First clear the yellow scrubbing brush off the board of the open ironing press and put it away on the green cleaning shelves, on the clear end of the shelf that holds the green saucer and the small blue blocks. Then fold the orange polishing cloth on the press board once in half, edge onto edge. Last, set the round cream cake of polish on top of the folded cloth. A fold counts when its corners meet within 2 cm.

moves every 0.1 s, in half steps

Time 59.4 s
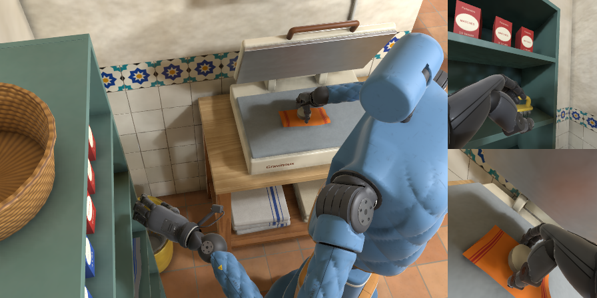C551 R580848588500600500482500598074t517501624i528591625m506592625r484590621e656771546 L451755415459552575583555508043t517483623i526424625m506424625r485424621e538754320

Rt500499500
hold
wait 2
R503494499
R503476499
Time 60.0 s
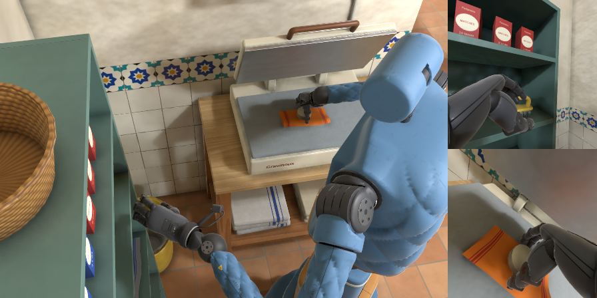C551 R580848588500600500482500598076t517500624i528592625m506593625r483593621e656771546 L451755415459552575583555508043t517483623i526424625m506424625r485424621e538754320

R502456497
R503438490
R505428482
R508424465
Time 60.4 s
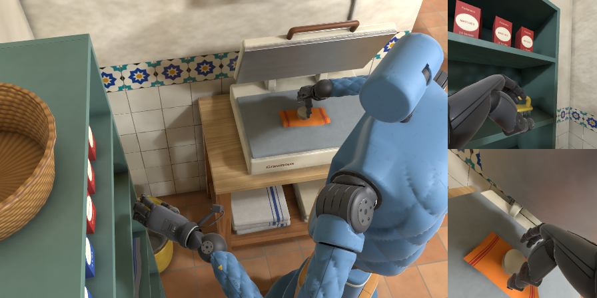C551 R580836586499600500482500598076t517500624i528592625m506593625r483593621e660766549 L451755415459552575583555508043t517483623i526424625m506424625r485424621e538754320

R510426450
R512428442
R513434445e514474512
R511446456
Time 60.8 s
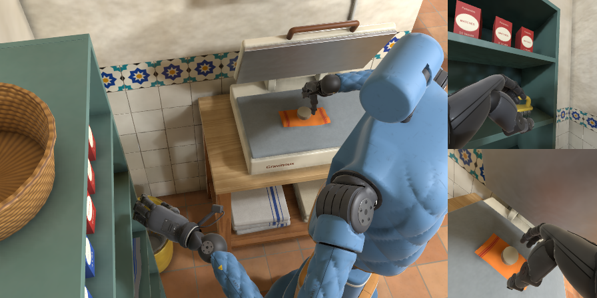C551 R582821575499600500482499598076t517500624i528592625m506593625r483593621e665761551 L451755415459552575583555508043t517483623i526424625m506424625r485424621e538754320

R506462469
R504480484
R503492495
hold
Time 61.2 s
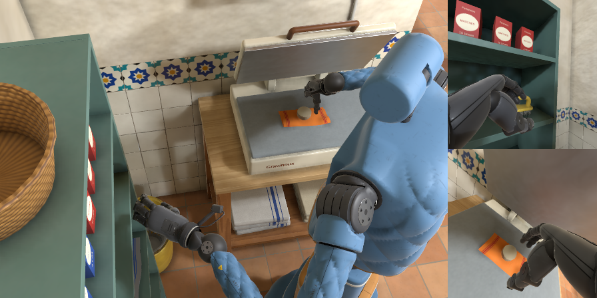C551 R583815570499600500482500598076t517500624i528592625m506593625r483593621e666759552 L451755415459552575583555508043t517483623i526424625m506424625r485424621e538754320

hold
hold
hold
hold
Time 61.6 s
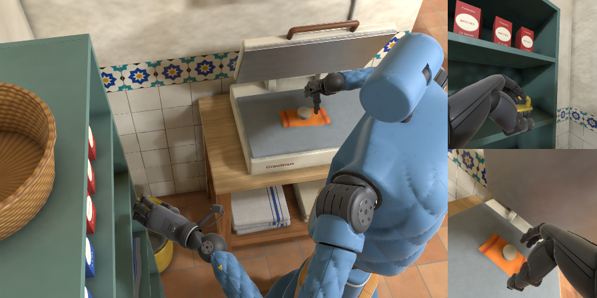C551 R583816570500600500482500598076t517500624i528592625m506593625r483593621e666759552 L451755415459552575583555508043t517483623i526424625m506424625r485424621e538754320

hold
hold
hold
hold
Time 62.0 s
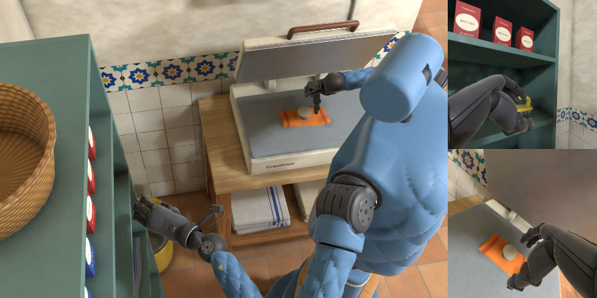C551 R583816570500600500482500598076t517500624i528592625m506593625r483593621e666759552 L451755415459552575583555508043t517483623i526424625m506424625r485424621e538754320

done
